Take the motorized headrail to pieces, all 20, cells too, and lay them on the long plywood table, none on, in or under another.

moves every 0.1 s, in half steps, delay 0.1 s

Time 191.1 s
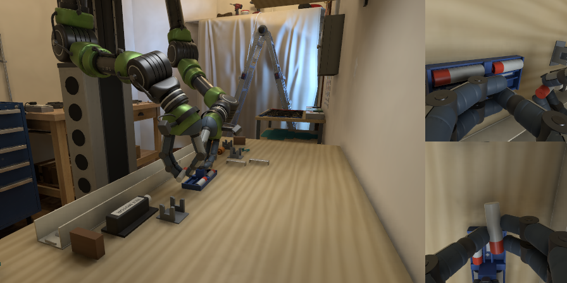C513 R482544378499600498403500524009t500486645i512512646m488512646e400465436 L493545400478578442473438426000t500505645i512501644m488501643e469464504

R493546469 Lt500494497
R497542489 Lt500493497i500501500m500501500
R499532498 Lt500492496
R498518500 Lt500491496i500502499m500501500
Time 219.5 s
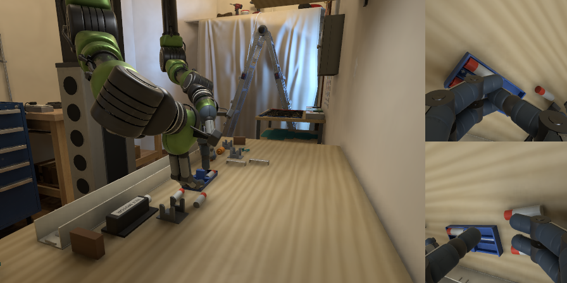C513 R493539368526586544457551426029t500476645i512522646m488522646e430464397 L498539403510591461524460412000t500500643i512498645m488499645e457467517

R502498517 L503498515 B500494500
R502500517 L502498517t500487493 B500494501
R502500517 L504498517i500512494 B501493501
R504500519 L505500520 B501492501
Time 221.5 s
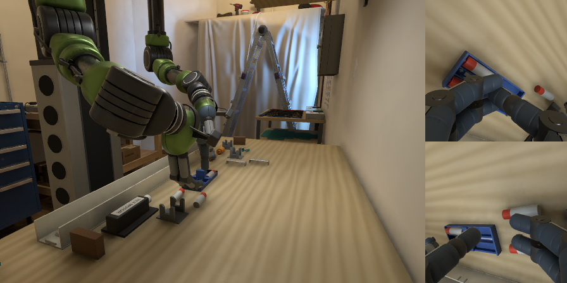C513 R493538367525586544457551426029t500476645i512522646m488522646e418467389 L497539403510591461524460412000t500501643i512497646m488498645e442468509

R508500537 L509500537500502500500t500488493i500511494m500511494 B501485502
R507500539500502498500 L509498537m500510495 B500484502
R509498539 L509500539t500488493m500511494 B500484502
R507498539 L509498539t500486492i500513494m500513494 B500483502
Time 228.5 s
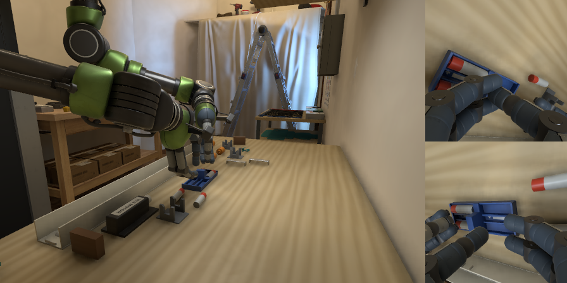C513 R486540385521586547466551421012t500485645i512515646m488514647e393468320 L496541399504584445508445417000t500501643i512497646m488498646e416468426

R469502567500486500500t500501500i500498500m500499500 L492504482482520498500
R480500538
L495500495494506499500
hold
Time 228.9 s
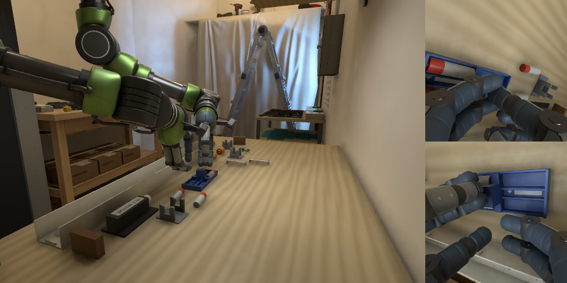C513 R482540394518586548471551419009t500486645i512513646m488513646e394468321 L495541397500579438500438421000t500501643i512497646m488498646e420468427

hold
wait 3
L499500498
R499498498 L497500495
hold
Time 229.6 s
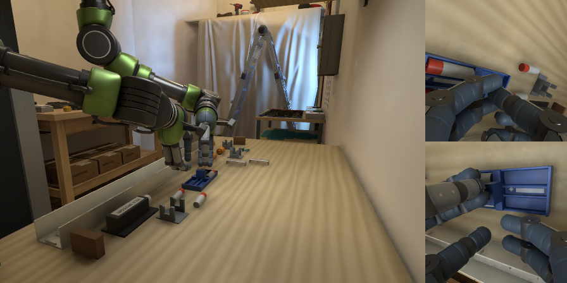C513 R482540394518586548471551419010t500486645i512513646m488513646e394468321 L495541396500579438500438421000t500501643i512497646m488498646e421468427

hold
hold
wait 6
R503506515 L502508507
R509512531502500499500 L503516513
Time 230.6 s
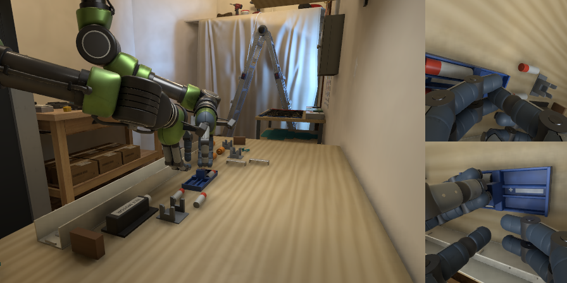C513 R482540394518586548471551419010t500486645i512513646m488513646e395468321 L495541396500579438500438421000t500501643i512497646m488498646e421468427

R511522538 L505522514
R512526536 L502524511
R507520522 L501524506
L499524506t500492496i500508496m500506497
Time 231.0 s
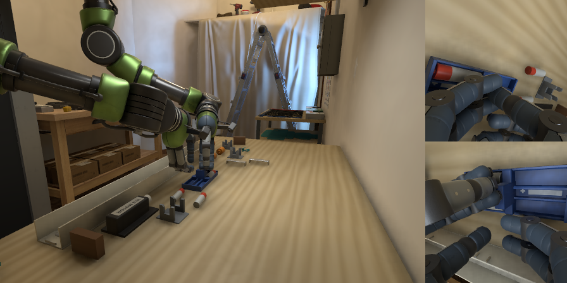C513 R485544400518585549471552420010t500486645i512513646m488513646e400467324 L496545398500578438500438422000t500501644i512497646m488501644e424468428

L497522503t500480488i500516491m500513493
Lt500483491i500512493m500509495
L498520500504500501500t500486494i500508496m500505498
Lt500490496i500504498m500502499
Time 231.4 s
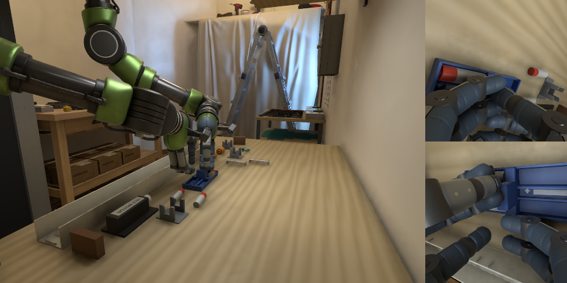C513 R484544400518585549471552420010t500486645i512513646m488513646e401467324 L496545399500578437500437422000t500503644i512500645m488503644e426467428

R501500502 Lt500494498i500501499m500499500
Lt500495499i500499500m500497501
hold
hold
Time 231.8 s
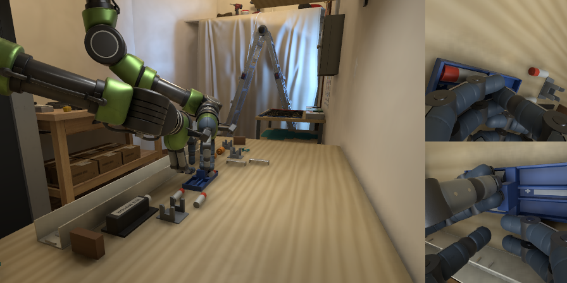C513 R484544400518585549471552420010t500486645i512513646m488513646e401467324 L496545399500578437500437422000t500505644i512498645m488504643e426468428

R502500500
Li500501499
R504500501
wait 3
R502508500500502502500
R504512501
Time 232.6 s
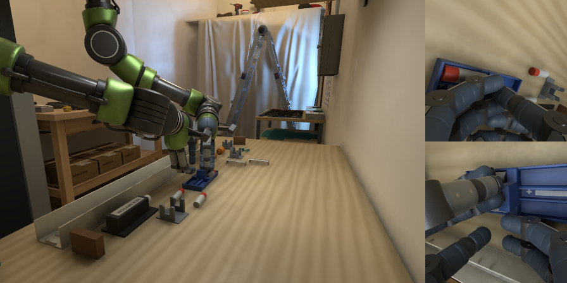C513 R485545401518585549470552420010t500486645i512513646m488513646e401467324 L496545399500578437500437422000t500505644i512498645m488504643e426468428

R504516501
R504516501
hold
hold
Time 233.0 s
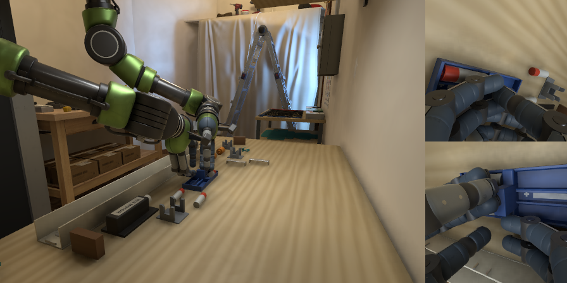C513 R485547401518586549470552420009t500486645i512512646m488513646e403467325 L496545399500578437500437422000t500505644i512498645m488504643e426468428

R503502505
R505502512i500501501
R506502516
R506502516
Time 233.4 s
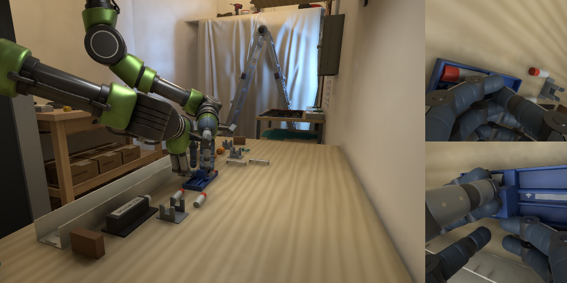C513 R485547402518586548470552420010t500486645i512513646m488513646e403467326 L496545399500578437500437422000t500505644i512498645m488504643e426468428

hold
hold
hold
R506504510i500497501
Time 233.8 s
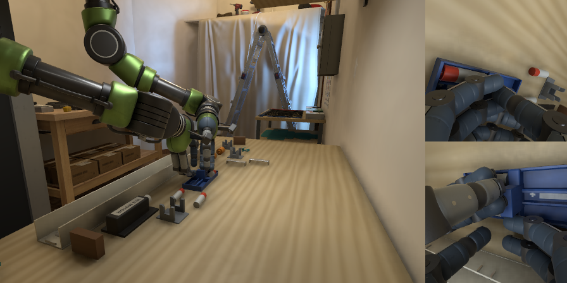C513 R486547402519586548469551420011t500486645i512516647m488513646e404467326 L496545399500578438500438422000t500504644i512498645m488503643e426468428

R506502510
R506500510i500496501
R504498509i500495500
R504496509i500493499
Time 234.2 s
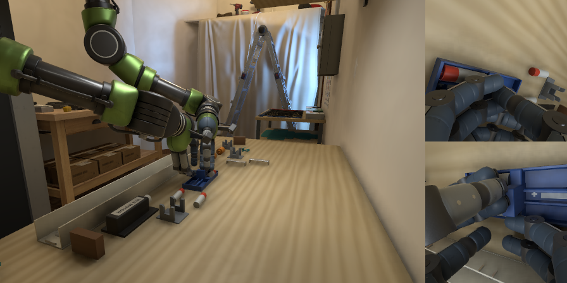C513 R486546403518586548469551420012t500486645i512518648m488513646e404467326 L496545399500578438500438422000t500505644i512498645m488503643e426468428

R504496507i500492499
R504494507i500490498
R504494507i500489497
R503492505i500487496
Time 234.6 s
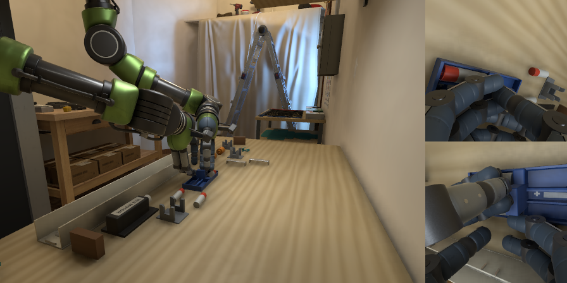C513 R486545403518586548469551420013t500486645i512520649m488513646e403467326 L496545399500578438500438422000t500505644i512498645m488503643e426468428

R503490505i500485495
R503490505i500484495
R503490505i500483494
Ri500483493
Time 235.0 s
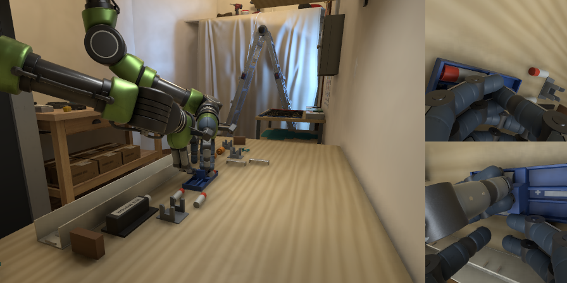C513 R486544403518586548469551420012t500486645i512518649m488513646e403467325 L496545399500578438500438422000t500505644i512498645m488503643e426468428

Ri500482493
R504496507500498500500i500482493
hold
Ri500484494
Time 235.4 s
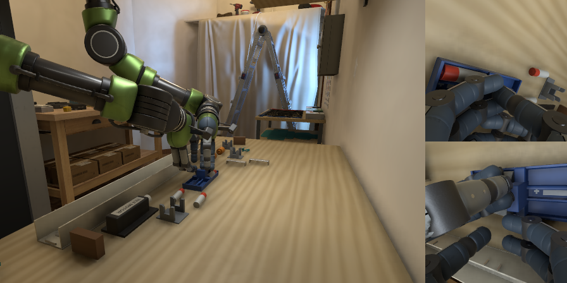C513 R486544403518586547469551419010t500486645i512514647m488513646e402467325 L496545399500578438500438422000t500504644i512498645m488503643e426468428

Ri500485494
hold
hold
R503500503i500489496
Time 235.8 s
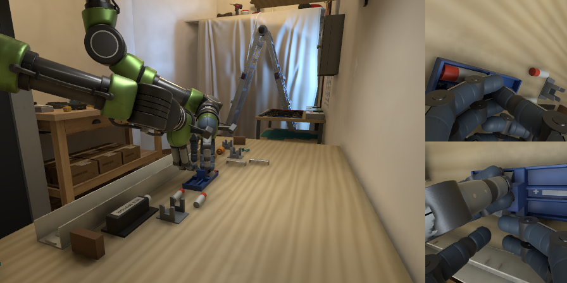C513 R486543402518586547469551419008t500486645i512509644m488513646e402467325 L496545399500578438500438422000t500504644i512498645m488503643e426468428

R500500498i500491497
R498500493i500493499
R497498489i500495500 L497518495
R493494480i500499501 L497512495
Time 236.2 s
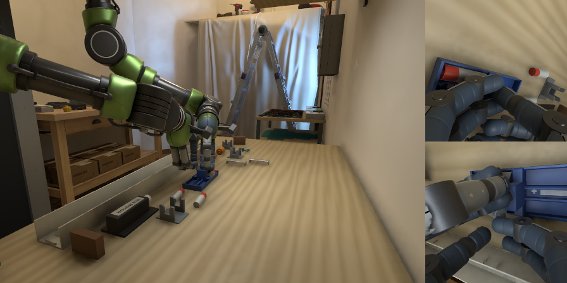C513 R485543402518586548470551419005t500486645i512503643m488513646e401467325 L496545399500578438500438422000t500505644i512498645m488503643e426468428

R489492469i500504502 L497502497
R486488464i500509503 L500492502
R488484466i500509503 L502482509
R490488475i500507502 L504476515t500498500i500501500m500497501
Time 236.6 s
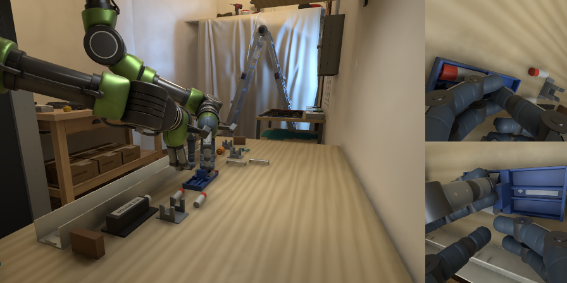C513 R484541396517586548470551420008t500486645i512510646m488513646e397468322 L497544400500579438500438421000t500502644i512497646m488498646e424468428

L504474519i500501500m500499500
Lt500501500
L498490508
hold
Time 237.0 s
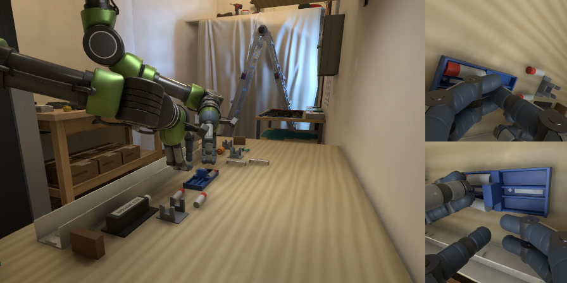C513 R483541395517586548470551419009t500486645i512513647m488513646e396468321 L497541402500579439500439421000t500502644i512496646m488498646e424468428

Lt500498499i500503499m500502499
Lt500496498i500504498m500503498
Li500505498m500504498
Lt500495498
Lt500494497i500506497m500505498
R494500499
Lt500495498
Lt500494497i500506497
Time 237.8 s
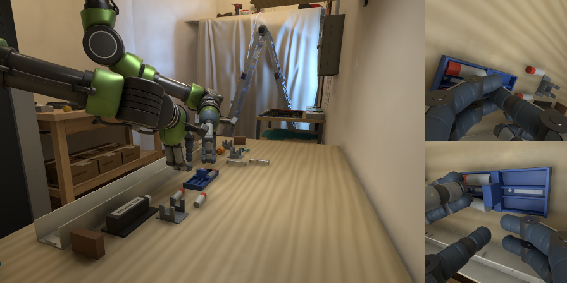C513 R483541395517586548470551419009t500486645i512513647m488513646e395468321 L497541402500579439500439421000t500501643i512497646m488498646e424468428

Lm500506497
hold
Lt500493497i500507497
Lt500492496i500508497m500507497
hold
Lt500494497i500507497m500506497
Lt500495498i500505498m500504498
Li500505497
hold
Lt500495498
Rt500505500i500495500m500495500 L498498500502498500500t500496498i500504498m500503498
L500498502503492503500t500504500i500498500m500497500
R503498497502502499500t500505500i500495500m500495500 L501498506507484506500t500513501i500489500m500488500
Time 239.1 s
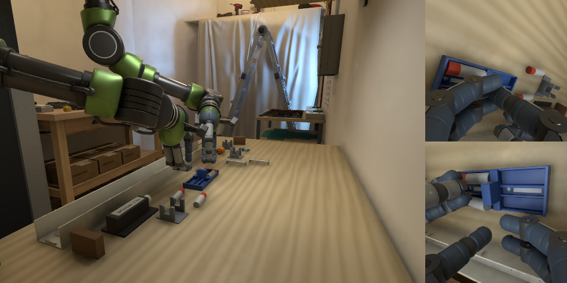C513 R483541395517586548470551419003t500490645i512510647m488510647e395468321 L497541402500579439501439421000t500502644i512496646m488498646e423468428

R514498493507502498500t500505500i500495500m500495500 L500498510510476511500t500517502i500486501m500485501
R529500491512502495500t500502499i500498499m500499499 L501496513515468514500i500487501m500486501
R545504492518500494500t500509496i500493497m500493497 L501496513517462516500t500508501m500492501
R548510499518500492500t500517491i500486494m500486494 L503496515519460517500
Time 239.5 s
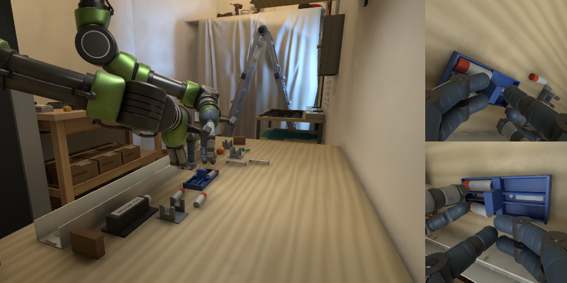C513 R487541394519583552470556423000t500494644i512505646m488506646e398468322 L498540404503584445518446418017t500518646i512483647m488483646e418468426

R539518507t500523486i500481490m500481491 L503498515519460517500
R522524511507502496500 L503496515519460517500
R508526508t500519488i500484491 L501496513519460517500
R500524502 L497498512519458517500
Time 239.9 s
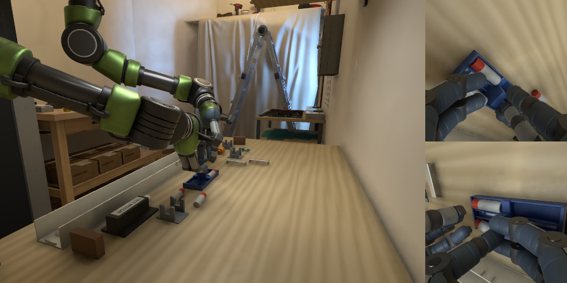C513 R492544395522579557472561426000t500499642i512502644m488502645e405467325 L499540407506589455542457420020t500519646i512482647m488482647e410467424

L496500509519458517500
Ri500486493 L494502507519460517500
Rt500517490i500488494m500488494 L493502504519460517500
Rt500514493i500491496m500491496 L491502504519460517500
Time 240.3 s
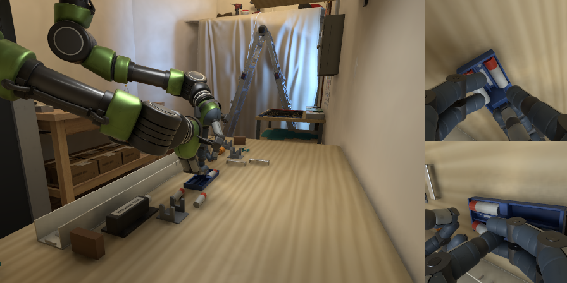C513 R492545395523578558472562427000t500499642i512499643m488499643e406467325 L498541408505594466563471428020t500519646i512482647m488482647e404466424

Rt500510495i500494497m500495497 L487504501519460517500
Rt500506497i500497499m500498499 L485504501519460517500
Rt500503499i500500501m500501500 L484506498519460517500
Rm500501501 L484504498519460517500
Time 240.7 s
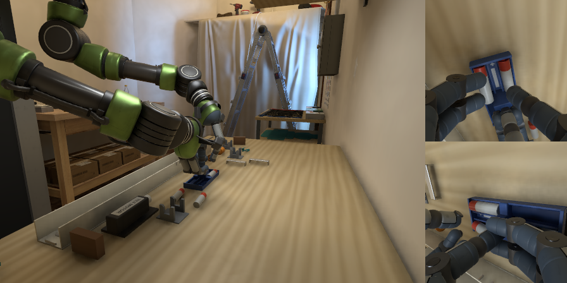C513 R492545395523578558472562427000t500496643i512499644m488499643e406467325 L495542409502597477580485442020t500519646i512482647m488482647e398465425

Rt500506498i500499500m500500501 L484506498519460517500
Rt500507497m500499500 L486504497517462514500
Ri500498499 L488504497514470512500
Rt500509496m500498499 L492502498511478507500
